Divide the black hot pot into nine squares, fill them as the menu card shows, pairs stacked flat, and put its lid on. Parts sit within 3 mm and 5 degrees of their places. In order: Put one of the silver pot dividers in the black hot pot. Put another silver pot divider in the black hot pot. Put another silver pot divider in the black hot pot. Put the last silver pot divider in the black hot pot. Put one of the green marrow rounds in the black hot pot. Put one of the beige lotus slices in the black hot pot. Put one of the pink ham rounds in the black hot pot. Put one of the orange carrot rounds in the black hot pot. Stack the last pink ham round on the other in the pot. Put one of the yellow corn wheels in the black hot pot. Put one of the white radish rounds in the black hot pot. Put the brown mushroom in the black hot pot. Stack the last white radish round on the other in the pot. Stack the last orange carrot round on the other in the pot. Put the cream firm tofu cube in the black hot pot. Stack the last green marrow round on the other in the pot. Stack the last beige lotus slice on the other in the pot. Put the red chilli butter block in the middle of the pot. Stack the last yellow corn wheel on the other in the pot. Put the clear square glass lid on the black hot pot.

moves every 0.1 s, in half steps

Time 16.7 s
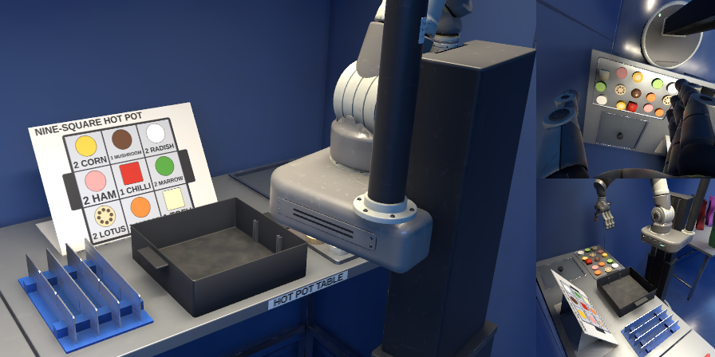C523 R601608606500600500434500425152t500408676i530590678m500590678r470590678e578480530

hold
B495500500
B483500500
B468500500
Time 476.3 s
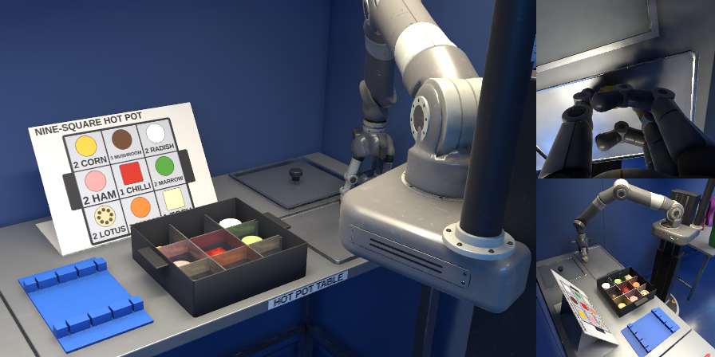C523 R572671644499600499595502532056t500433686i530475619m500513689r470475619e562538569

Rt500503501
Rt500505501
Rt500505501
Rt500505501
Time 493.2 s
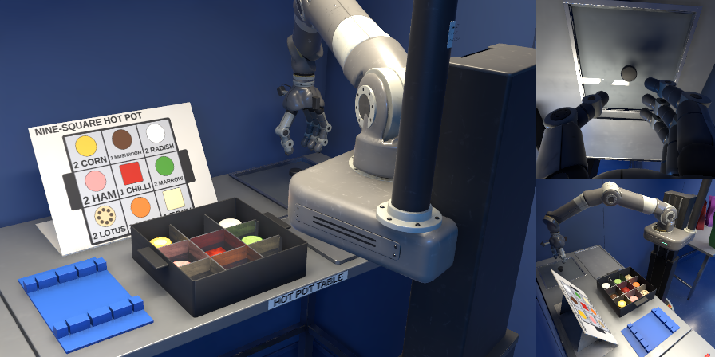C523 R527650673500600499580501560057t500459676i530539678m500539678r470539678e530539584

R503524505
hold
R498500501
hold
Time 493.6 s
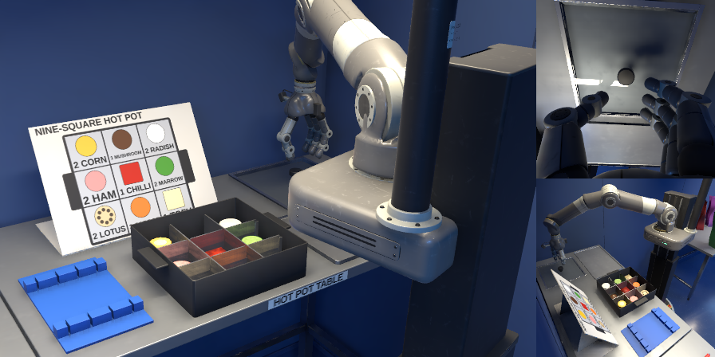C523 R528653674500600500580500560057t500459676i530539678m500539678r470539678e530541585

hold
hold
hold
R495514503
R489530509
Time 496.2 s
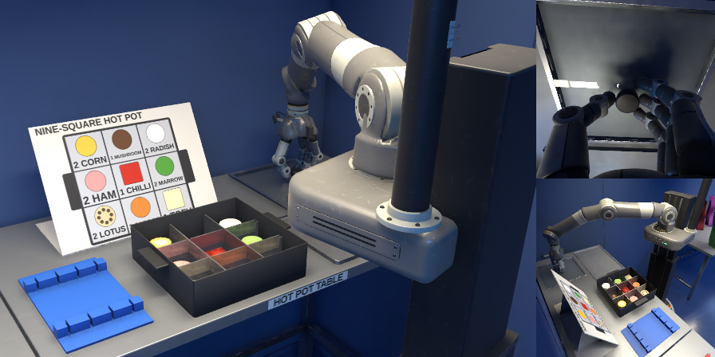C523 R524671677500600500580500560039t500471676i530527678m500533678r470526678e531560588

Rt500505500i500496500r500496500
Rt500499500i500496500r500496500
Ri500496500r500496500
Ri500496500r500496500
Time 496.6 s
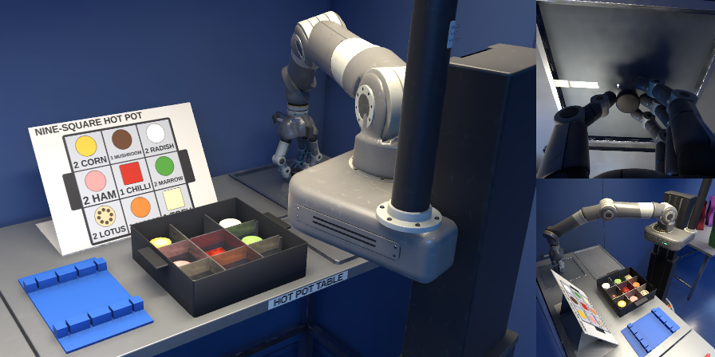C523 R524671677500600500580500560039t500472676i530522678m500534678r470520678e531560588

Ri500496500r500496500
Ri500496500r500496500
Ri500496500r500496500
Ri500496500r500496500
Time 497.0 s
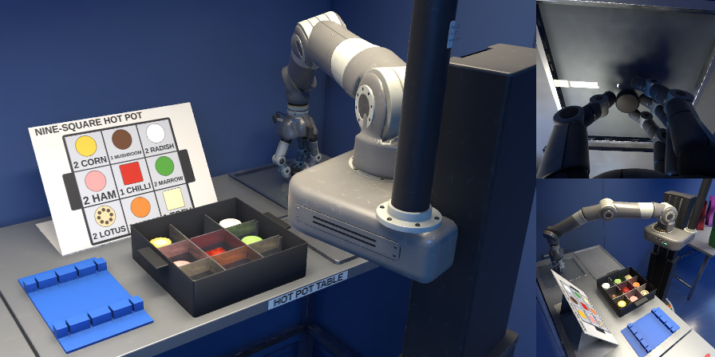C523 R524671677500600500580500560039t500471676i530517678m500534678r470516678e531560588

Ri500496500r500495500
Ri500496500
Ri500496500r500495500
Ri500496500r500495500
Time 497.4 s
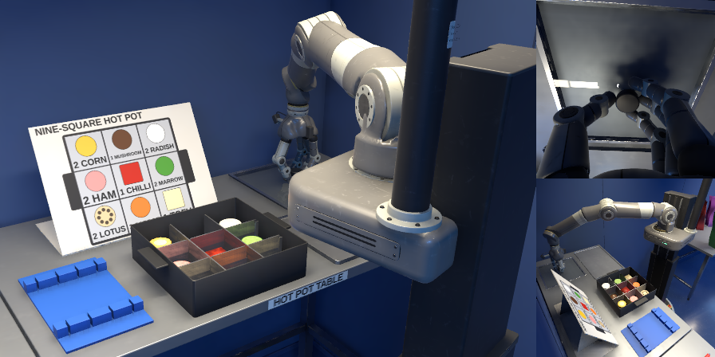C523 R524671677500600500580500560039t500471676i530513678m500534678r470512678e531560588

Ri500496500r500495500
Ri500496500
Rt500502500i500500499m500499500r500499500
Rt500508498i500498499m500496499r500497498
Rt500510497i500497499m500495499r500496498
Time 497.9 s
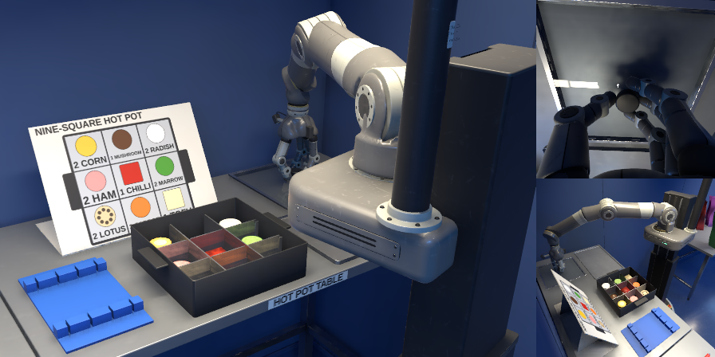C523 R524671677500600500580500560037t500473676i530509677m500533678r470507678e531560588

Rt500510497i500497499m500495499
Rt500511496i500497498m500493498r500496498
Rt500512496i500497498m500492498r500495498
Rt500512496m500491498
R502498499500502500500t500513496i500497500m500490498
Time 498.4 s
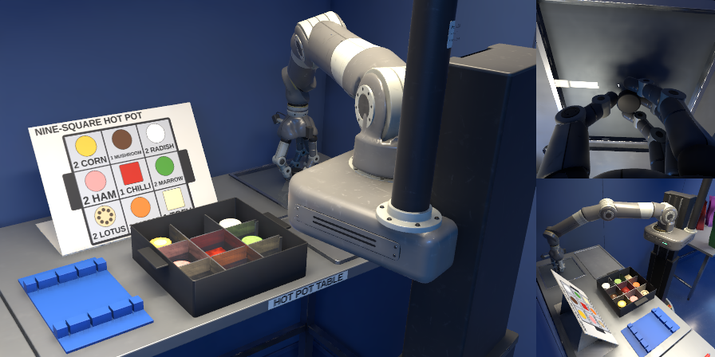C523 R524671677500600500580500560035t500475675i530505675m500533678r470505676e530560588

Rm500489498
Rm500488498
R500498500m500487497r500499500
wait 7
R500484500t500512496i500499500m500486497
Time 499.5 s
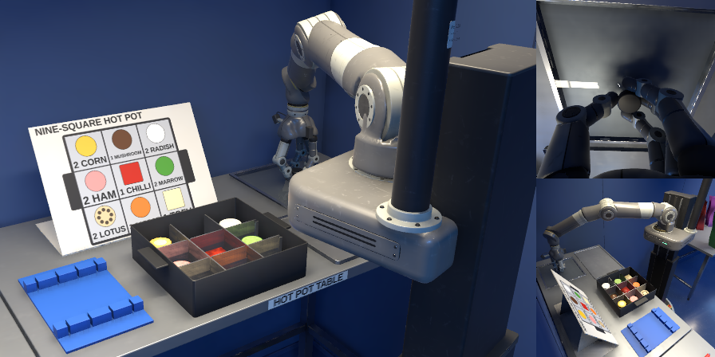C523 R524671677500600500580500560034t500476675i530503675m500534678r470503676e530559588

R500464500
R500438500t500513495i500498499m500484496r500499500
R501420497t500513495i500498499m500484496r500494498
R499408489t500512496i500496499m500492499
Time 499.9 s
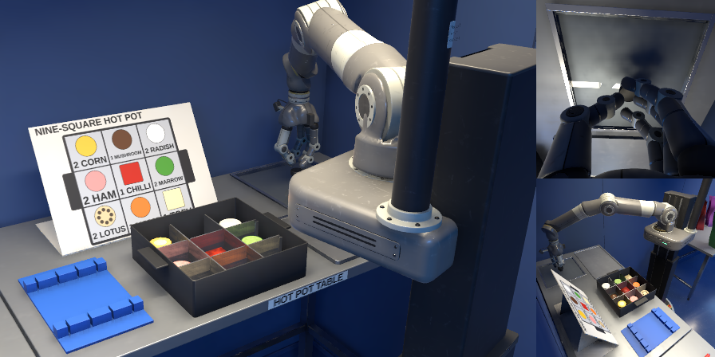C523 R524659677500600501580500560010t500487671i530501675m500521675r470501676e530550587

R498404480499500498500t500509497i500495499m500497500
R500414454501500497500t500494505i500506503m500502503r500508503
R502432426t500493506i500508504m500501503
R498460407499500498500t500494506m500500502
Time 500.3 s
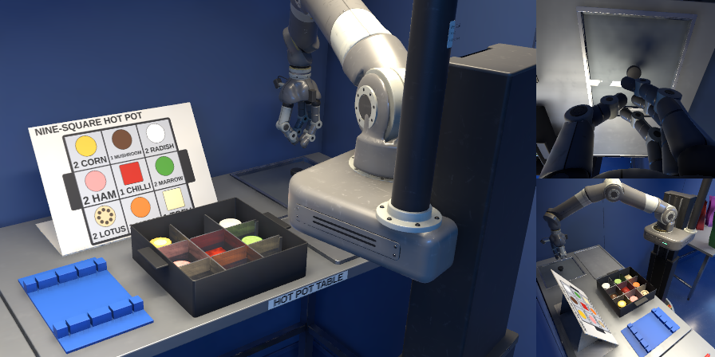C523 R524643670501600502580499560006t500491672i530501676m500520677r470501676e526527578

R497488396498500497500t500499503m500496501
R494502391498500497500t500503501m500495500
R492500392t500505500m500495500
R488498392499500498500t500504500m500494500
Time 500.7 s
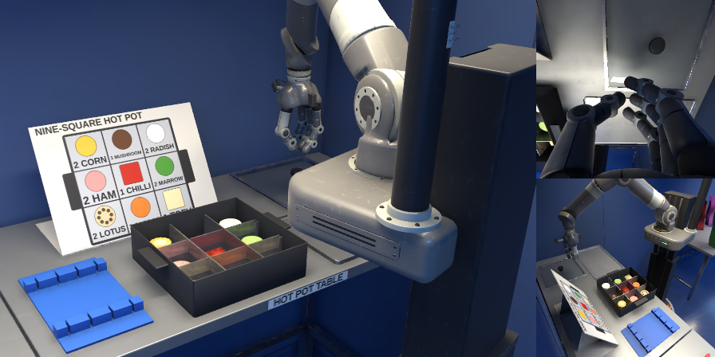C523 R523639645502600502580497560004t500489676i530506678m500516678r470506678e523509565

R480498392m500495500
R473500391499500498500m500495500
R465500393m500494500
R461500398498500497500t500502499i500499499m500498499e485462444
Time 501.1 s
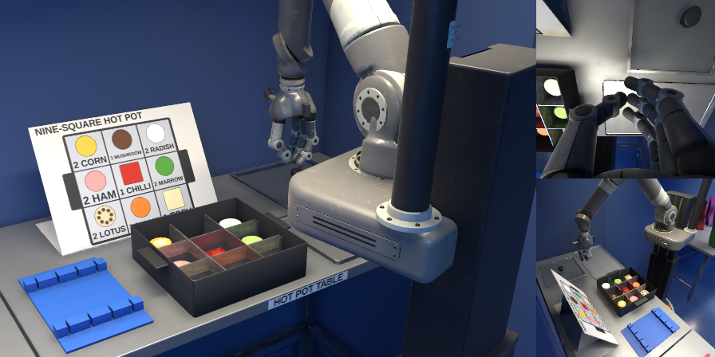C523 R517639621502600503580496560000t500491676i530506678m500512679r470506678e519498551

R457500403t500508497i500496499m500496498r500497499
R452502403499500498500t500513494i500494498m500494497r500494498
R449500400t500517491i500492496m500490496r500491496
R445498402501500497500t500510495i500497498m500492497r500496498
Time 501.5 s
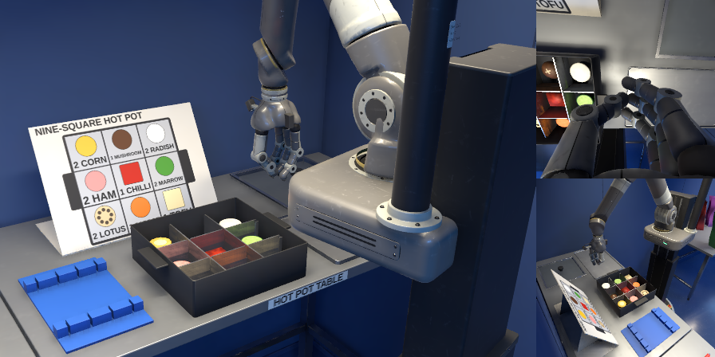C523 R506639599504600503580495559000t500495675i530501676m500513679r470501676e515491539

R443498406t500507496m500492497r500499500
R439502408t500510495m500490496r500501500
R437504409i500499500r500499500
R437504409499500498500i500499500r500499500
